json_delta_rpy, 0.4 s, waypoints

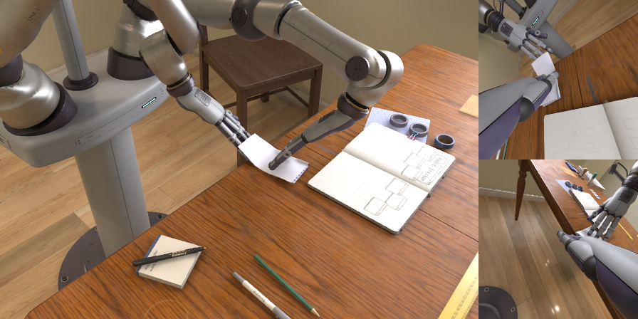R 328 75 750, -16 -8 -98, 87 46 -18, 34, tips 61 114 82, 33 159 106, 5 170 111, -22 160 106. L 628 142 765, 29 -16 -94, 90 39 21, 31, tips 61 -114 82, 33 -156 108, 5 -168 114, -22 -160 106. Camera 943 -562 1441, -47 59 -65, 79 62 0

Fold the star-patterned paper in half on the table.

{"right": {"position": {"x": 0.1, "y": 0.0, "z": 0.0}, "thumb": {"thumb_x": 0.0, "thumb_y": -0.2, "thumb_z": 0.3}, "index": {"index_x": -0.2, "index_y": -0.2, "index_z": -0.4}, "middle": {"middle_x": 0.0, "middle_y": -0.1, "middle_z": -0.2}, "ring": {"ring_x": 0.1, "ring_y": -0.8, "ring_z": 0.7}}, "left": {"position": {"x": 17.5, "y": 20.8, "z": 25.3}, "rotation": {"roll": 0.4, "pitch": -2.1, "yaw": 11.2}, "grip": 0.31, "thumb": {"thumb_x": -0.5, "thumb_y": 0.1, "thumb_z": 0.6}, "index": {"index_x": 0.0, "index_y": -2.2, "index_z": -2.0}, "middle": {"middle_x": 0.0, "middle_y": -1.5, "middle_z": -2.5}, "ring": {"ring_x": 0.2, "ring_y": 0.1, "ring_z": 0.1}}}
